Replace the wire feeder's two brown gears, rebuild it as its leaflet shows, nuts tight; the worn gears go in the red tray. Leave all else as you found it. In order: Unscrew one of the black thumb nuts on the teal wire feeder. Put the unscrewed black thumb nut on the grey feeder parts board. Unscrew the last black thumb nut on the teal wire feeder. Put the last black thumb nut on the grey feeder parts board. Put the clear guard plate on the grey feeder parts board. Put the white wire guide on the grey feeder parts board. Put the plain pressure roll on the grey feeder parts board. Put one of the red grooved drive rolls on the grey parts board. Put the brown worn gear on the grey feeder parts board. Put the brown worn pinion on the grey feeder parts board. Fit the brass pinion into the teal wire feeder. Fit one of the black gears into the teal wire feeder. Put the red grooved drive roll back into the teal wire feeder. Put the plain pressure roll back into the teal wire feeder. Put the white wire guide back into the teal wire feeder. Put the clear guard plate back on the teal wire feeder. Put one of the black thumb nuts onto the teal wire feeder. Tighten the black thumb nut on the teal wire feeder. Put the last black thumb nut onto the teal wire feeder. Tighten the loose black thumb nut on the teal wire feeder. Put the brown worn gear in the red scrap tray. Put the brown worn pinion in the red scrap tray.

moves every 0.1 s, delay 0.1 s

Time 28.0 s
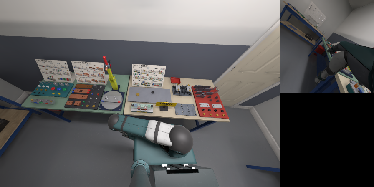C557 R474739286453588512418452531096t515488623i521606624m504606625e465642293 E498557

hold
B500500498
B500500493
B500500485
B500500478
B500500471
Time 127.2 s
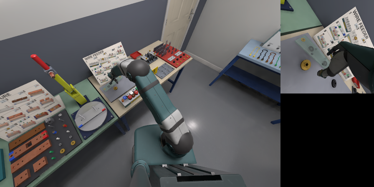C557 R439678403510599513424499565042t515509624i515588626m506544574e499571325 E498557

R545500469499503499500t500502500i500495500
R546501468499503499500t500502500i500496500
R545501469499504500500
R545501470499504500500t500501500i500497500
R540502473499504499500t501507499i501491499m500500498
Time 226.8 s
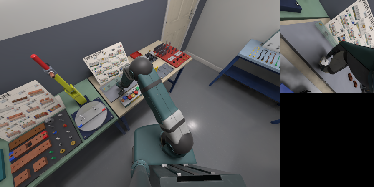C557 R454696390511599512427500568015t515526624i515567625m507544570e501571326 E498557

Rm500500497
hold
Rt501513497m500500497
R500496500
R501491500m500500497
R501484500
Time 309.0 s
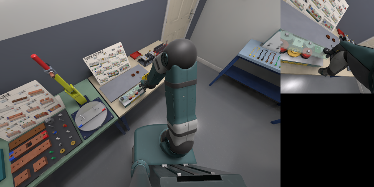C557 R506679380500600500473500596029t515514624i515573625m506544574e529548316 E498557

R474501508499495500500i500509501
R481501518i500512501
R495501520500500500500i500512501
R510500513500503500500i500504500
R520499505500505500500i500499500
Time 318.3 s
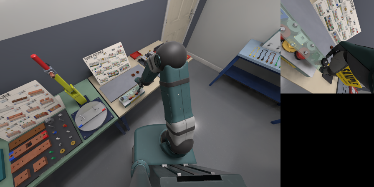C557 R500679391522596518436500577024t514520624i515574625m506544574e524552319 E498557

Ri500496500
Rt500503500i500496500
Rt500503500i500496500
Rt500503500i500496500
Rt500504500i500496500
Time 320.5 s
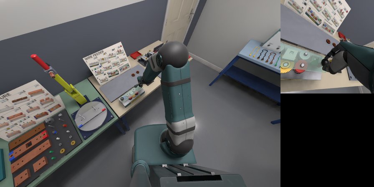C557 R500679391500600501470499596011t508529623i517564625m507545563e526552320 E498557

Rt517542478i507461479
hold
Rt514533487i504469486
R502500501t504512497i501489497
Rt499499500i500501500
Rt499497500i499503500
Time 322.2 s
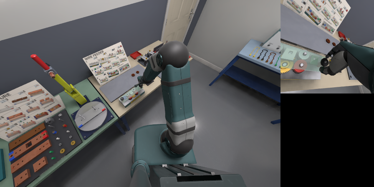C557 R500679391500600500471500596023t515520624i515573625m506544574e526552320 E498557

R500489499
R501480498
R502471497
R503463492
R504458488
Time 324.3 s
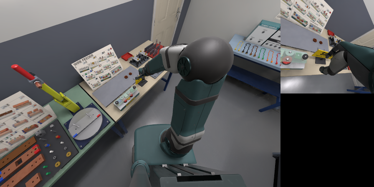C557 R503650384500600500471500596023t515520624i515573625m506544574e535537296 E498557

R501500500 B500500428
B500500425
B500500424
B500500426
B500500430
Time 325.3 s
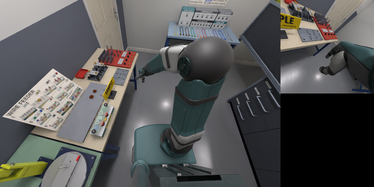C557 R503650384500600500471500596023t515520624i515573625m506544574e534537296 E498557

B500500487
R499500499 B503500496
B512500501
R500500501 B523500501
B534500500
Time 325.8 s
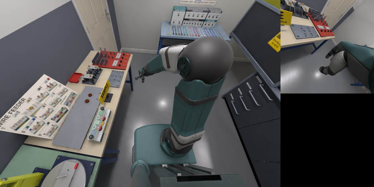C557 R503650384500600500471500596023t515520624i515573625m506544574e534537297 E498557

B543500500
B551500500
B558500500
B563500500
B565500499
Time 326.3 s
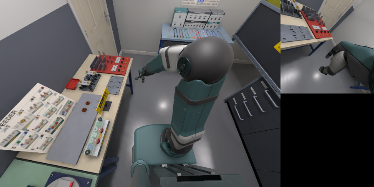C557 R503650384500600500471500596023t515520624i515573625m506544574e534537300 E498557

B565500499
B563500500
B560500500
B555500499
B547500499
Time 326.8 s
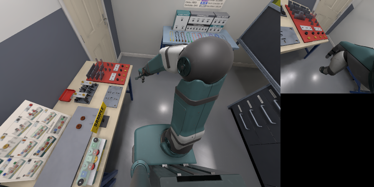C557 R503650384500600500471500596023t515520624i515573625m506544574e534537295 E498557

B537500500
B527500500
B516500500
hold
hold
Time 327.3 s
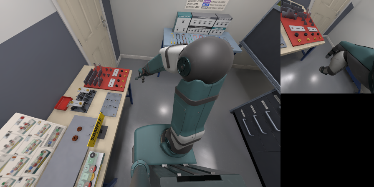C557 R503650384500600500471500596023t515520624i515573625m506544574e534537295 E498557

B500500500
B503500504
B510500514
B518500526
R499501501 B526501538
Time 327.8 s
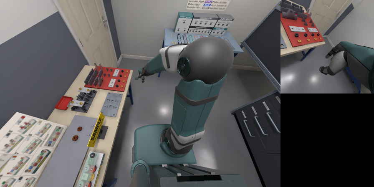C557 R503650384500600500471500596023t515520624i515573625m506544574e533537297 E498557

R499501501 B533501549
B539502557
R499500500 B545503566
B549503571
B551503573
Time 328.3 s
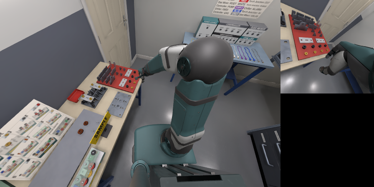C557 R502650384500600500471500596023t515520624i515573625m506544574e533537296 E498557

B552504575
B552504575
B550503571
B546503565
B541503561
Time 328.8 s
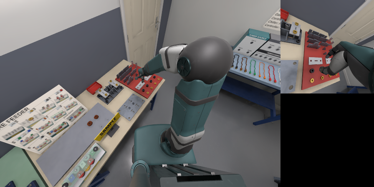C557 R503650384500600500471500596023t515520624i515573625m506544574e534537295 E498557

B535502551
R500499499 B529502540
B522501530
B513501517
R501499499 B505501507
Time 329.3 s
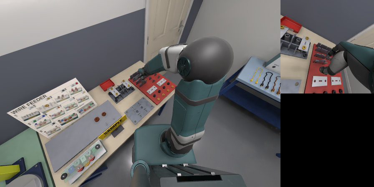C557 R503650383500600500471500596023t515520624i515573625m506544574e534537295 E498557

hold
hold
hold
B500500500
E510499
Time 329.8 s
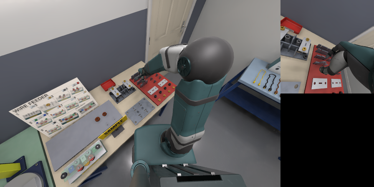C557 R503650384500600500471500596023t515520624i515573625m506544574e534537295 E498557

E535498
E568495
E596493
E609493
E602493
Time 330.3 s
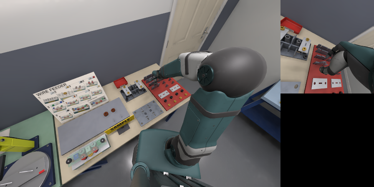C556 R537650379500600500494500600023t515520624i515573625m506544574e547537286 E512556

E576495
hold
hold
hold
hold
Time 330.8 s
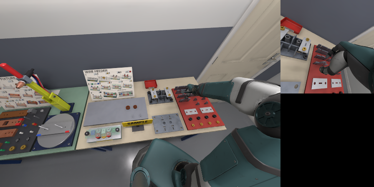C554 R588650354500600500532500595023t515520624i515573625m506544574e562538264 E534555

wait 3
Rt500500501i499501501
Rt500494502i499509502
Rt500482502i499520501
Rt500474499i500526498
Rt501475497i501522496
Ri501513497
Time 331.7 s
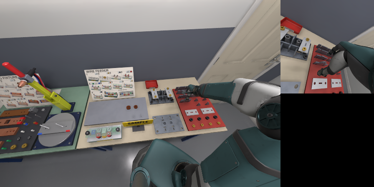C554 R589650353500600500533500594049t515504626i514593627m506544574e562538264 E534555

hold
hold
hold
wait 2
R495498500500499500500
R489495500500497500500t500510502i500490502
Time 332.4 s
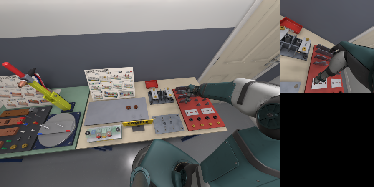C554 R588650353500600500533500595072t516488623i515606623m506544574e562538264 E534555

R477495500500495500500t500516500i500482498
R466496500500493500500t499515498i500484497
R457497500500490500500t499511493i500487488
R451498501500488500500t500511486i501488485
R446499501500488500500t501510486i501489488
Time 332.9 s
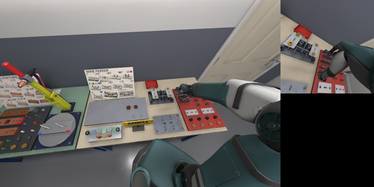C554 R572648353500600500519500598041t515507620i515583617m506544574e558536261 E534555

R444499501500487501500t501512489i501490494
R443500501500487501500t501511495i501495499
R442500501500487501500t500507497i501496498m500500499
R442500501500487501500t500503500i500497500m500500501
R442500501500487501500
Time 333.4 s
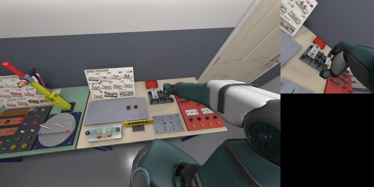C554 R540648354500600500492500600019t516523606i517570607m506544574e551536260 E534555

R441501500500487500500m500500501
R441502500500487500500t501502499i501497499
R442506500500488501500t501511496i502489495m500500497
R444512500500489501500t500503499i500497499m500500499
R447521500500489501500t500499501i499504502
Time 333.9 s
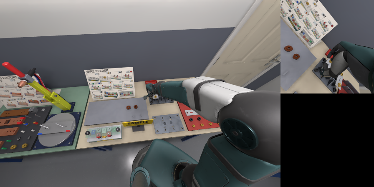C554 R514650355500600500471500596009t517529605i518563605m507544573e545538264 E534555

R451529500500490500500m500500502
R460538499500492501500
R469545499500495501500i500501500
R479549499500496501500
R487552499
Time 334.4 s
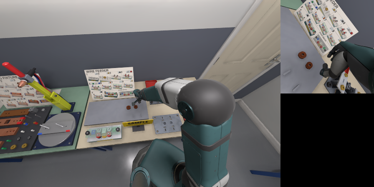C554 R493669355501600499458501591015t517526607i517569608m507544575e533546279 E534555

R493549499501499501500
R497542499
R500529499
R500517500
R500508500
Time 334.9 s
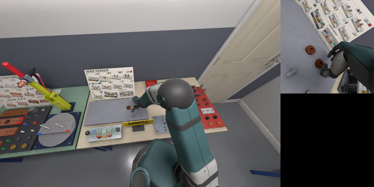C554 R490691355500600500456500590015t517526607i517569608m507544575e525560292 E534555

hold
hold
Rt500501500
Rt500504499i500497499m500500499
Rt500501500i500499500
Rt501504499i501496499m500500498
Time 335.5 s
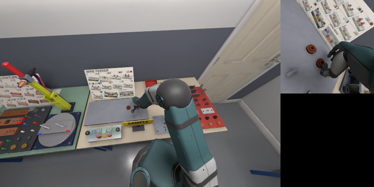C554 R490692355500600500456500590013t517528606i517567607m507544574e524561294 E534555

Rt501507497i501493497m500500497
Rt500500499i500498500m500500501
Rt500497501i500502501
Ri499504502
R500504500
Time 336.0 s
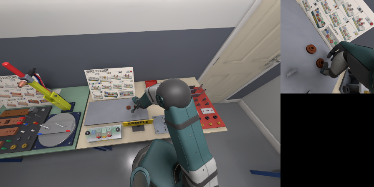C554 R490692355500600500456500590010t517529606i518565607m507544574e524561294 E534555

R500508500
R500513500
R500515500
R500514500
R500509500500500500500
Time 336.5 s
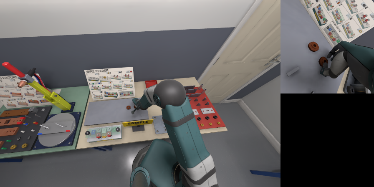C554 R490699355500600500456500590012t518528606i517566608m507544574e523566297 E534555

hold
R500501500
Rt500505500i501495500
hold
hold
Rt500499500i499500500
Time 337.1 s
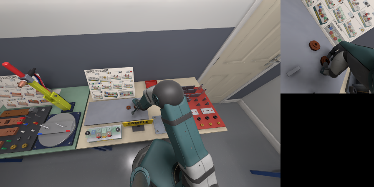C554 R490700355500600500456500590008t517530606i518563607m507544574e522567298 E534555

Rt500502499i500497499m500500499
Rm500500497
Rt501503499i501496499
Rt501503499m500500497
hold
Rm500500498
hold
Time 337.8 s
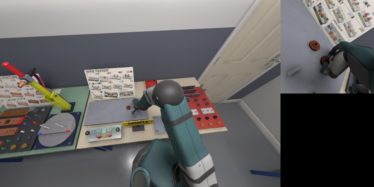C554 R490699355500600500456500590008t518530606i518563608m507544570e522567298 E534555

hold
R501500500
R501499500
R500498500
R500496500
R500492500t500504498i500495498
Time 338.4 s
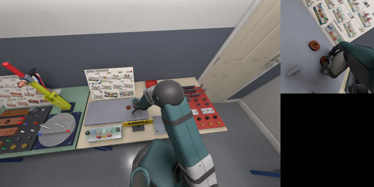C554 R490699355500600500456500590007t518530607i518562608m507544569e523566297 E534555

R500487500
R500478500t500506498i501494498m500500498
R501468500
R502461503500501500500t500507497i501493497m500500498
R504459508t500508496i501492496m500500498
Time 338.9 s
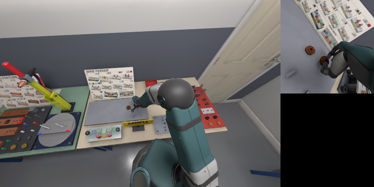C554 R490685356500600500457500590007t518531607i518562608m507544567e526557290 E534555

R508465515499503500500
R513474523499505500500t500509496i502491495m500501498
R518485533500506500500
R522492541500507500500t500511495i502490494m500501498
R524497546500507500500
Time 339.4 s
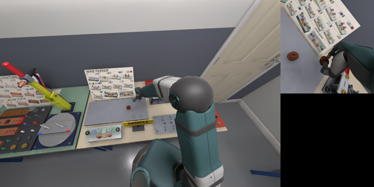C554 R497673368500600500464500593007t518531607i518562608m507545565e531553288 E534555

R526499547500507500500
R527500547501507500500
R527500548501507500500
R527500548501506500500
R527500547501506500500
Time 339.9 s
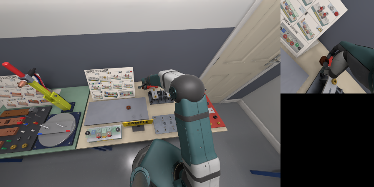C554 R510672393500600499477501597008t518531607i518562608m507545564e536562299 E534555

R527500547501506500500
R526501547501505500500
R524505543501504500500
R521511537501504500500
R516521528501503500500
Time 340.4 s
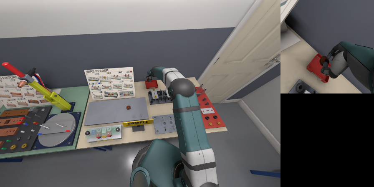C554 R525675420500600499487501599008t518531607i518562608m507545564e542583313 E534555

R512529520501502500500
R506535511
R502536504
R501528501
R501517500
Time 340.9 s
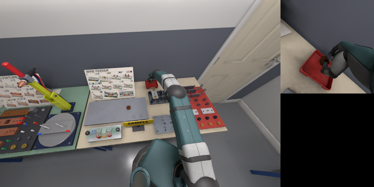C554 R528691425500600499489501599008t518531607i518562608m507545564e543597318 E534555

R500508500
hold
hold
hold
R498502499
R496506498
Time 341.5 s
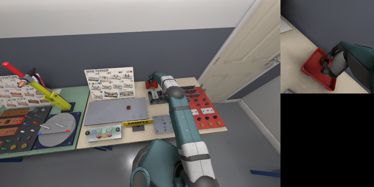C554 R528694426500600500489500599008t518531607i518562608m507545564e543601319 E534555

R497511498
R499513499
R500511500
R500508500
hold
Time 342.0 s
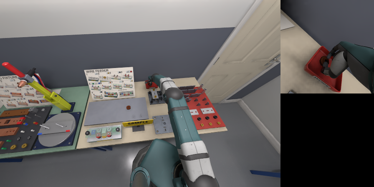C554 R527700425500600500489500599008t518531607i518562608m507545564e543604320 E534555

hold
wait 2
Rt500506497i501494497m500500499
Rt500500499i500499500m500500501
Rt500498500i500502500m500500501
Rt500496500i500504500m500500501
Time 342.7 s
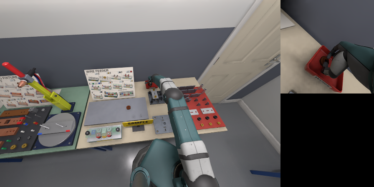C554 R527700425500600500489500599008t518531607i518562608m507545564e543605320 E534555

Rt500497500
Rt500499500m500499505
Rm500500506
Rm500500506
Rm500499504
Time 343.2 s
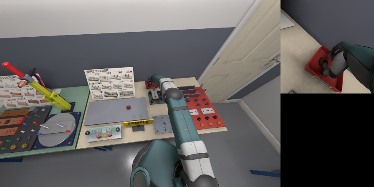C554 R527700425500600500489500599012t518528607i518566608m507544568e543605320 E534555

hold
hold
R500495500
R500487500
R500477499m500500501
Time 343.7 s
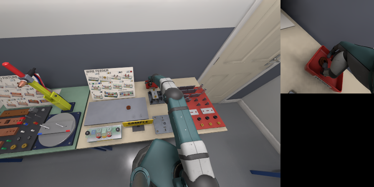C554 R527699425500600500489500599012t518528607i518566608m507543572e543604320 E534555

R500467499
R500457500
R500450500m500500501
R500446500
R499445499
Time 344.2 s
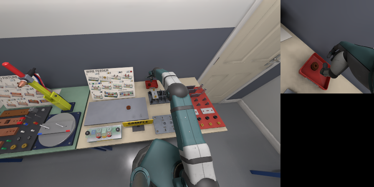C554 R527677425500600500489500599012t518528607i518566608m507543574e543588315 E534555

R497446496499499500500
R495447492
R490450486500498500500
R485454479500497500500i500501500
R479460472499496500500
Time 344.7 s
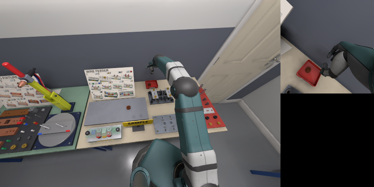C554 R523648420500600500487500599012t518528607i518566608m507543574e542570306 E534555

R475468466499495500500
R471478461499494500500
R469486458500494500500
R468494457499493500500
R466498456499493500500
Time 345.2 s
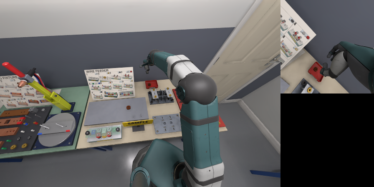C554 R511635403500600501478499597012t518528607i518567608m507543574e539555293 E534555

R466500456499492500500
R466500455499492500500
R466502455499492500500
R466506456499492500500
R466512457500491500500
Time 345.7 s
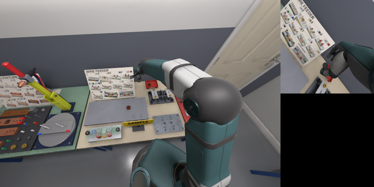C554 R491635376500600500462500593012t518528607i518567608m507543574e535544276 E534555

R468519459500491500500
R472528464499492500500
R475537469499494500500
R481544476499495500500
R486549482500496500500
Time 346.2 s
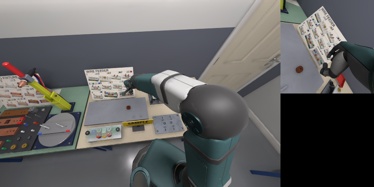C554 R477650357500600500449500586012t518528607i518567608m507543574e530545274 E534555

R491553489
R495554495
R498554498
R499552499500500500500
R500547499
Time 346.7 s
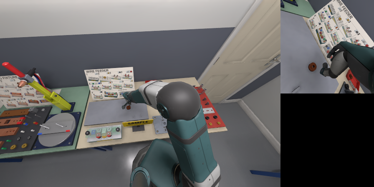C554 R474679353500600499446501584012t518528607i518567608m507543574e520558287 E534555

R500541499
R501529500
R501517500
R500507500
R500502500
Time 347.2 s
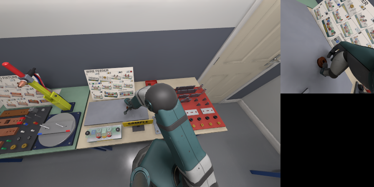C554 R474696353500600499446501584012t518528607i518567608m507543574e516566294 E534555

hold
hold
R500503500
R500506500
R500507500
